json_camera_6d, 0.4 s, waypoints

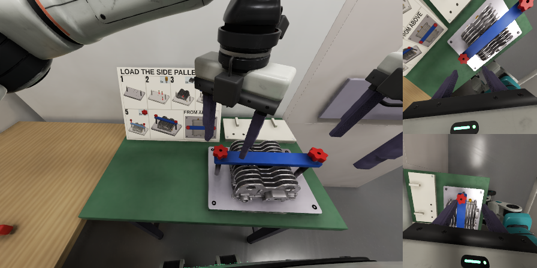R 325 27 293, 0 69 72, -9 72 -69, 76. L 54 19 298, 0 70 72, 82 42 -40, 76. Base. Head -4 46. Camera 460, 0 -70 -72
{"right": {"position": [0.325, 0.027, 0.293], "rotation": [0.996, 0.063, -0.062, -0.089, 0.717, -0.692], "gripper": 0.076}, "left": {"position": [0.054, 0.019, 0.298], "rotation": [0.579, -0.585, 0.568, 0.815, 0.416, -0.403], "gripper": 0.076}, "base": [0.000, 0.000, 0.000], "head": [-0.071, 0.800]}

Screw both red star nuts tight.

{"done": true}
